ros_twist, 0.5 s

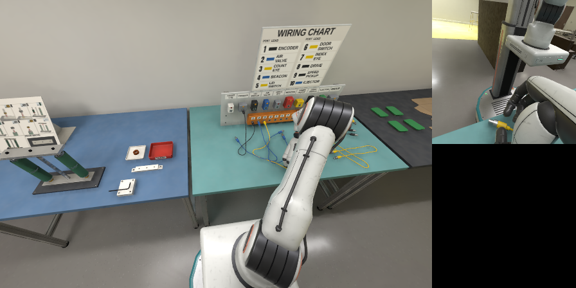R 386 -359 867, -26 -28 -92, -74 68 0, 12, tips 25 43 155, 25 91 157, 9 62 105, -14 57 93, -30 56 84. Base. Head -8 49. Camera 19 144 1594, 65 -9 -75, -14 -99 0

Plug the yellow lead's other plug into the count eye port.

twist: {linear: {x: -0.004, y: -0.001, z: -0.024}, angular: {x: 0.01, y: 0.01, z: -0.03}}
gripper: {position: 0.013}
thumb: {thumb_x: 0.000, thumb_y: 0.000, thumb_z: 0.000}
index: {index_x: 0.000, index_y: 0.000, index_z: 0.000}
middle: {middle_x: 0.000, middle_y: 0.000, middle_z: 0.000}
ring: {ring_x: 0.000, ring_y: 0.000, ring_z: 0.000}
little: {little_x: 0.000, little_y: 0.000, little_z: 0.000}
cmd_vel: {linear: {x: 0.000, y: 0.000}, angular: {z: 0.000}}
head: {pan: 0.00, tilt: 0.00}
